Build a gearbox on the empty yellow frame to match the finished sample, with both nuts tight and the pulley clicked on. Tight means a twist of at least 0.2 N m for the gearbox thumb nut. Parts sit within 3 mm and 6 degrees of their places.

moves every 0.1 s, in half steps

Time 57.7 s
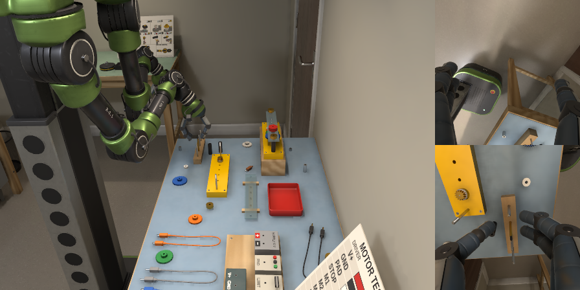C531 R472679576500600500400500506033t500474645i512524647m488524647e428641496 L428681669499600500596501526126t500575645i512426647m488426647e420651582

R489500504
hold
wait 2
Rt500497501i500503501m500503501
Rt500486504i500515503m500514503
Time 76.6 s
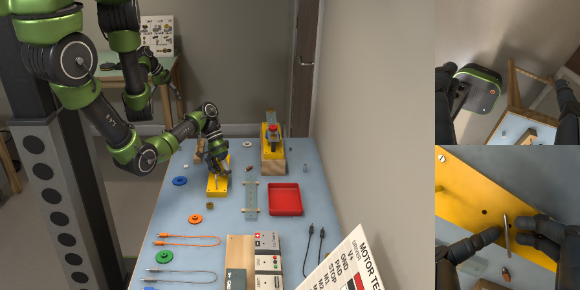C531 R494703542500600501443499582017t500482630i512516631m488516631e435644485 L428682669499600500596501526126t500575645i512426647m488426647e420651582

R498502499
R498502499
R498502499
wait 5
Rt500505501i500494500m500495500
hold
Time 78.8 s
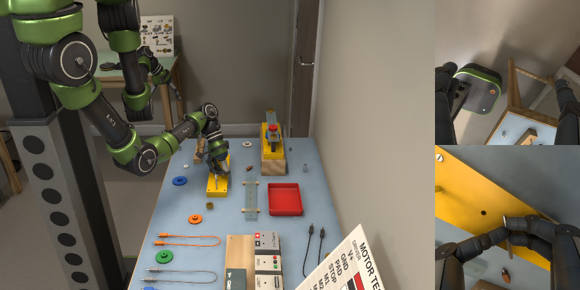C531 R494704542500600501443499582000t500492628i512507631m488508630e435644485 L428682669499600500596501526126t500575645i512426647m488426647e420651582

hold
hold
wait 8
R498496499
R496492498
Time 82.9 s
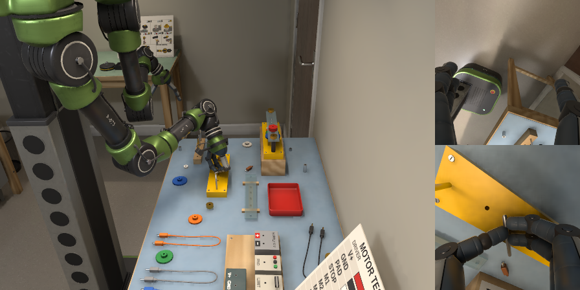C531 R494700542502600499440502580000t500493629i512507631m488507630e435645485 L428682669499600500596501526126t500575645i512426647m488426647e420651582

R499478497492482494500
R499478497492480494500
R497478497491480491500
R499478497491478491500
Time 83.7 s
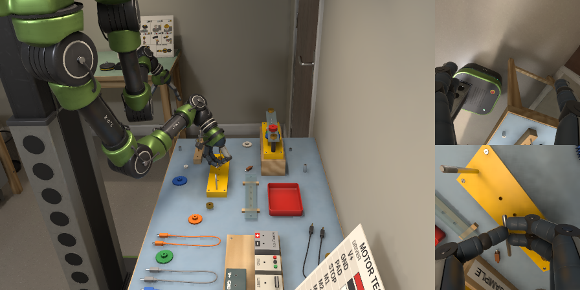C531 R495693541512599489422516561000t500492629i512507631m488507630e432646484 L428682669499600500596501526126t500575645i512426647m488426647e420651582

R502484495486476492500
R502484495486476492500
R502484495486474492500
R502484495484474491500t500501500i500496498m500498498
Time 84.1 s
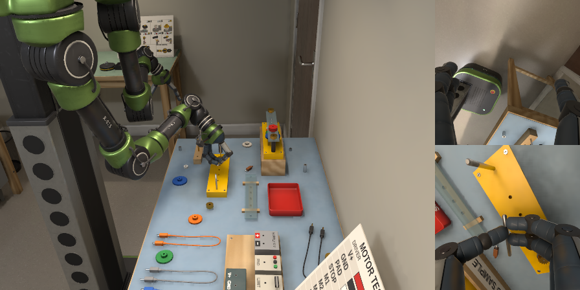C531 R496690540518597482415525547000t500492629i512507631m488507630e430646483 L428682669499600500596501526126t500575645i512426647m488426647e420651582

R504486495484474493500
R504486495482474492500
R502488495482474492500t500502499m500499500
R502488495483472490500
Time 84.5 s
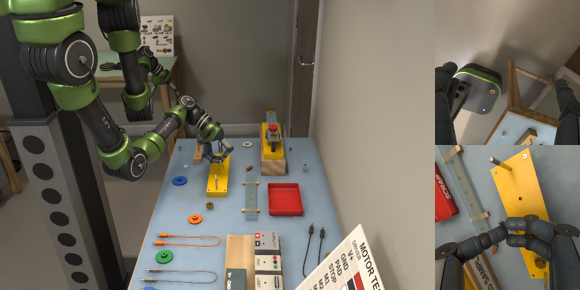C531 R497688540526593475410533530000t500492629i512506630m488505629e428647482 L428682669499600500596501526126t500575645i512426647m488426647e420651582

R501488494480472491500t500503499
R500488496480472491500
R500490496478472490500
R499492497478472490500
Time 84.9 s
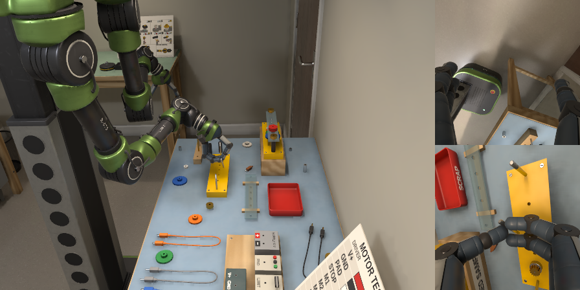C531 R497686539536588469409540509000t500492630i512506630m488505629e426648480 L428682669499600500596501526126t500575645i512426647m488426647e420651582

R499494497478472490500
R498494499478472490500
R497496497476472489500
R496496498476472489500
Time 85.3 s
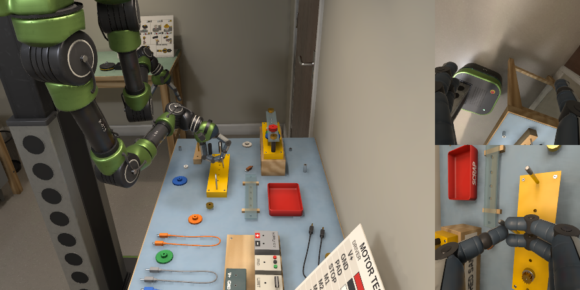C531 R497685539547581464412545488000t500492630i512506630m488505629e424649477 L428682669499600500596501526126t500575645i512426647m488426647e420651582

R496496498476472489500
R496498500476472489500
R496500500474472489500
R495500502474472489500
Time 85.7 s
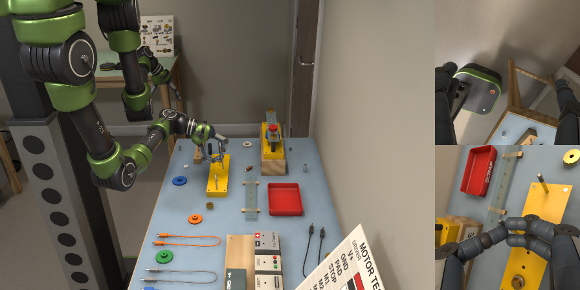C531 R497684539558572461419547467000t500492630i512506630m488505629e421650474 L428682669499600500596501526126t500575645i512426647m488426647e420651582

R493500501474472489500
R493502501473474488500
R493502501473474486500
R492502503473474486500t500503497i500497499
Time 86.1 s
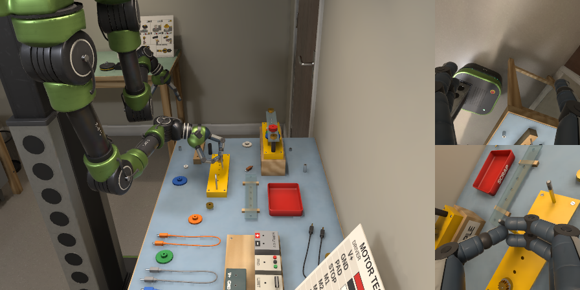C531 R496684540569561461429546447000t500492630i512506630m488505629e419651471 L428682669499600500596501526126t500575645i512426647m488426647e420651582

R491504500473474488500
R490504502473474488500
R490504502473474488500
R492506503473474486500
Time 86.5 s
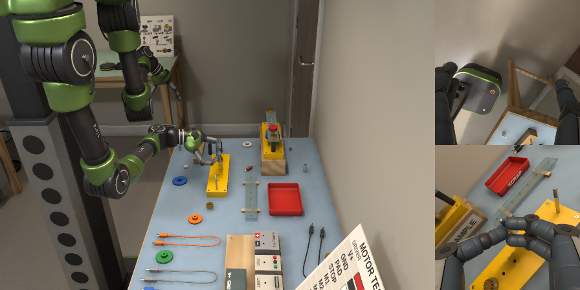C531 R495685541579549463442540429000t500492629i512506631m488505629e418652467 L428682669499600500596501526126t500575645i512426647m488426647e420651582

R492506503473474486500
R493506501473474486500
R493506501473476486500
R493506501475476487500
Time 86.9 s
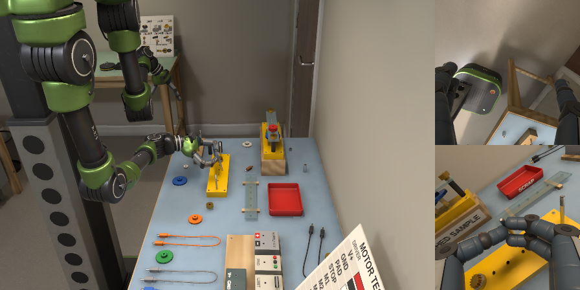C531 R494686541588536469457532416000t500492629i512506631m488505629e416652463 L428682669499600500596501526126t500575645i512426647m488426647e420651582

R496508500475478487500
R496508498473478486500
R496508498474478484500
R496508498476478485500
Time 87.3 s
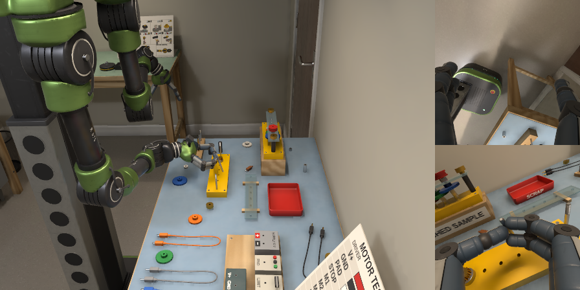C531 R494687542594524476471521407000t500493629i512506631m488505629e415652459 L428682669499600500596501526126t500575645i512426647m488426647e420651582

R496506498476478485500
R499504497477478488500
R497504497477480488500
R498504495478480486500
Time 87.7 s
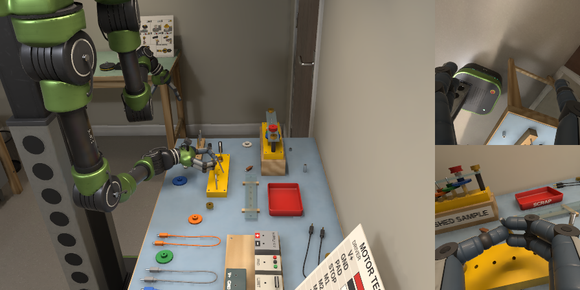C531 R493688542598513486484509402000t500493629i512506631m488505629e414653455 L428681669499600500596501526126t500575645i512426647m488426647e420651582

R499506497480482487500
R500508496485486489500
R501506498490492493500
hold
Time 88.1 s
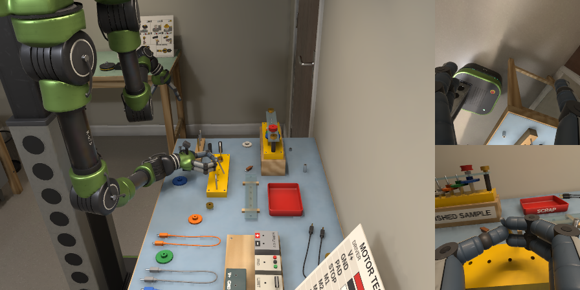C531 R493689542600506492492501400000t500493629i512506631m488505629e413653452 L428681669499600500596501526126t500575645i512426647m488426647e420651582

R501504498498498499500
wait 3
R498498499
hold
hold
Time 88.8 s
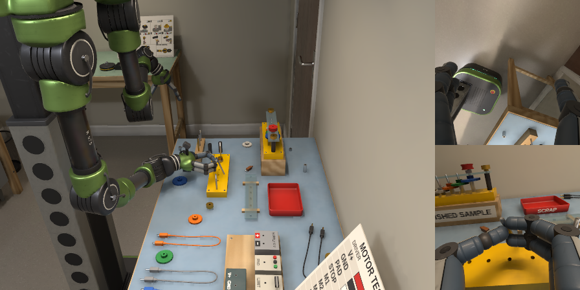C531 R493690542600506493493500400000t500493629i512506631m488505629e413653452 L428681669499600500596501526126t500575645i512426647m488426647e420651582

R498498499501500503500
R499498497505500504500
R499498497506500507500
R498498499507500510500
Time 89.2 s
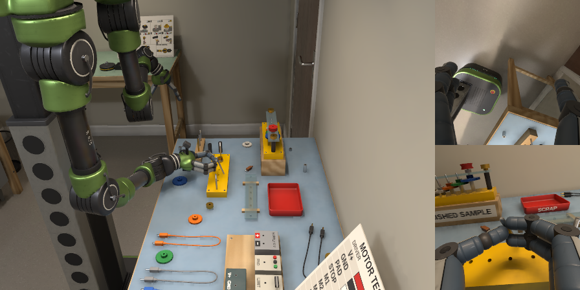C531 R493689542599509493493502400000t500493629i512506631m488505629e413653451 L428682669499600500596501526126t500575645i512426647m488426647e420651582

R498498499509500510500
R497498501510500513500t500503499i500496498
R498498499510500513500
R498496499511500514500
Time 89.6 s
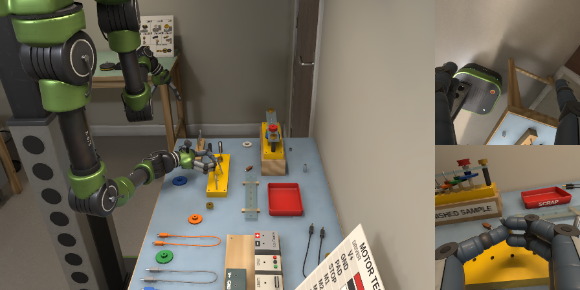C531 R493689542598516494493507400000t500493629i512506631m488505629e413652450 L428682669499600500596501526126t500575645i512426647m488426647e420651582

R496498498511500516500
R498498499512500516500
R498498499512500516500
R498498499512500516500
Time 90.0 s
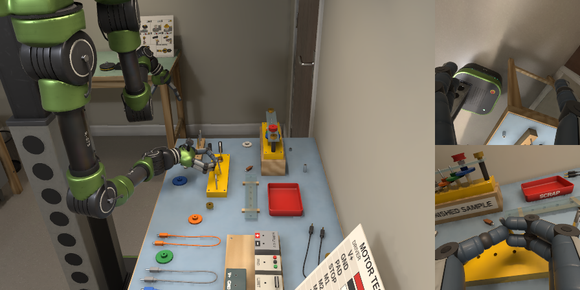C531 R493689542596526495492513401000t500493629i512506631m488505629e412652449 L428682669499600500596501526126t500575645i512426647m488426647e420651582

R496498498511500516500
R496498498511500516500
R498498499511500514500
R498498499511500514500
